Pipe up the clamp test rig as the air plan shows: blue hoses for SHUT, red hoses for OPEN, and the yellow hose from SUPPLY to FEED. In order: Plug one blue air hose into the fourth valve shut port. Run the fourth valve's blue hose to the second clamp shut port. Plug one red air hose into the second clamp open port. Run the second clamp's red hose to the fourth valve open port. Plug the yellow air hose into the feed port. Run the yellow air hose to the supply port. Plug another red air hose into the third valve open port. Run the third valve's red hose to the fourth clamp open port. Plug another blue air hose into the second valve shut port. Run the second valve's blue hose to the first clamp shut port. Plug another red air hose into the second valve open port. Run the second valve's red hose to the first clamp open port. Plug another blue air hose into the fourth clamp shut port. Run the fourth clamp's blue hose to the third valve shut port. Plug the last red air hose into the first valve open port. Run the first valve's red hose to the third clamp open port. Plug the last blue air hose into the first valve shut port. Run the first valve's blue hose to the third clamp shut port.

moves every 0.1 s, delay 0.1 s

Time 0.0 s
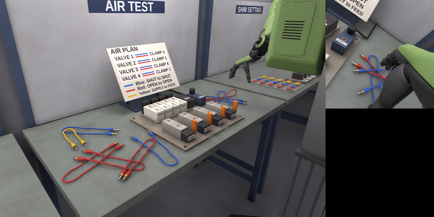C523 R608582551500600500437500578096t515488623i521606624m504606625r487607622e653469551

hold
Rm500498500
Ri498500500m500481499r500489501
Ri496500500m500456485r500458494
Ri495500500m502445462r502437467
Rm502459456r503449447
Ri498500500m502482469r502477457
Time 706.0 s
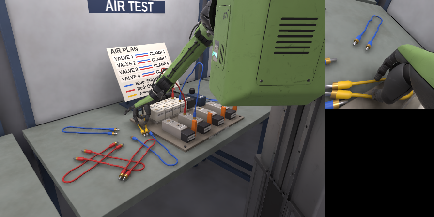C523 R476620490496599488402498520002t513531624i521563625m506533591r483644597e546517486

R497507487
R498505490500500503500t505500501
R499506491500500503500t510500501
R498504495500501503500t503500501
R499502496t499500500
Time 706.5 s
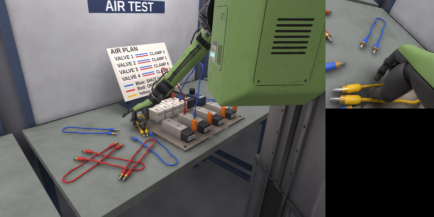C523 R474622485493599489402495521001t521532625i521563625m506533591r483644597e549521484

R500502496
R499501496501500501500
Rt499500500
R500500500
hold
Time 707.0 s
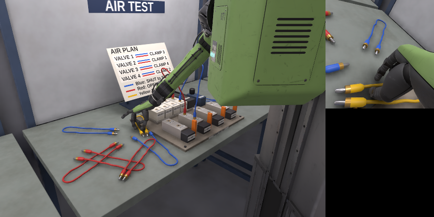C523 R474623483490599489403493521001t520532625i521563625m506533591r483644597e551524483

hold
R500500499
hold
R500499501
R501497502499500498500
R502495503499500497500
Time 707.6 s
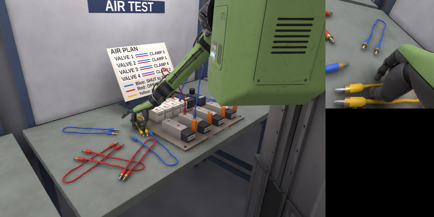C523 R474623484491599489403493521001t520532625i521563625m506533591r483644597e552524483

R501494504498500496500
R501493503497499495500
R500492500497498495500
R497491494495495495500
R495489489493492496500
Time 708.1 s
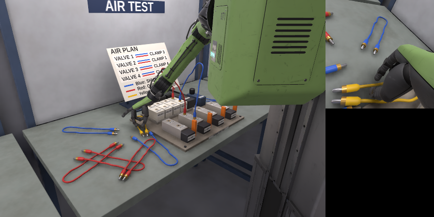C523 R475619485499599484402502519001t520532625i521563625m506533591r483644597e544515486

R494489488492491498500
R494489491492490500500
R496489495492490501500
R499488498492491501500
R501489501493492501500
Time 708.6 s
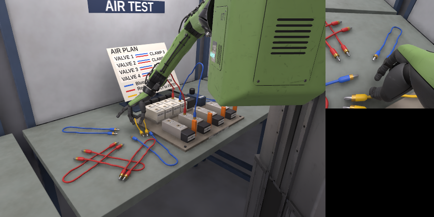C523 R472613479505595470400506501001t520532625i521563625m506533591r483644597e536509487

R502489502494493501500
R502489502494494501500
R503490502495494501500
R503491502495494501500
R503492501495495501500
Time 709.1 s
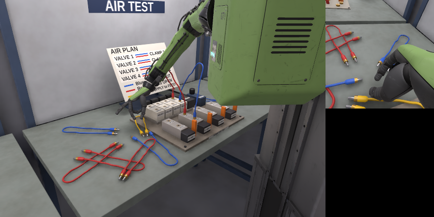C523 R473607480508592461401503487001t520532625i521563625m506533591r483644597e535507487

R502493501496496501500
R502493501497496501500
R502494501498497501500
R502495501498498501500
hold
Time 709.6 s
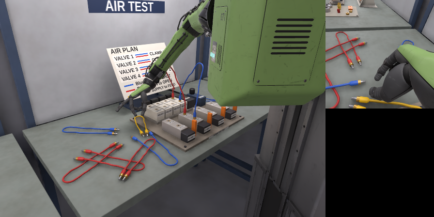C523 R475604481509589456402500480001t520532625i521563625m506533591r483644597e534507487

R501499500
hold
hold
R501501499
R501506499e500506500
R500515500e500514500
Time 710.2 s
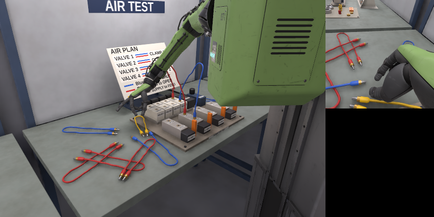C523 R475604481509589455402500480001t520532625i521563625m506533591r483644597e535508487

R500523500e500521500
R499526501e501523500
R499526501e501523500
R499523500e500522500
R499517500499499500500e498519500
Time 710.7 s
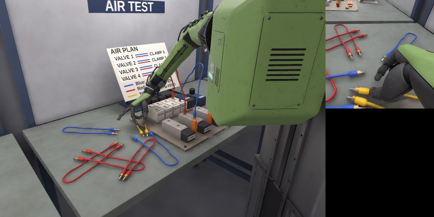C523 R475616481509589456402500480001t520532625i521563625m506533591r483644597e535519487

R499508500
hold
hold
hold
hold
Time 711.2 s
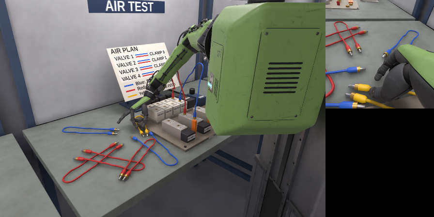C523 R475619481509589455402500479001t520532625i521563625m506533591r483644597e534523487

R501502500
R501503500501500500500
R501503499
R501502499
hold
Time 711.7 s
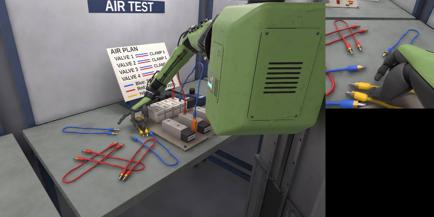C523 R475620481509589456402500480001t520532625i521563625m506533591r483644597e535524487

R500501500
hold
hold
hold
R500504499
R500509499e501509500
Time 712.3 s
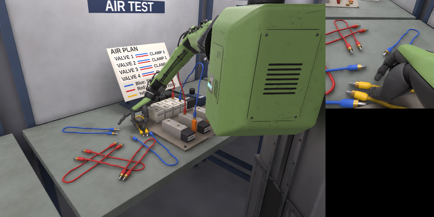C523 R475621481509589456402500479001t520532625i521563625m506533591r483644597e535524487

R500511500500501500500e501511500
R500507501
R500503500
hold
hold
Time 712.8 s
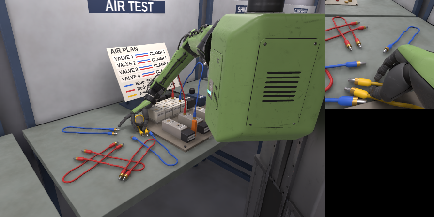C523 R475624481509589456402500480000t521533625i521563625m506533591r483644597e535528487

Rt497498500
hold
Rt495497500
Rt497498500
Rt498499500
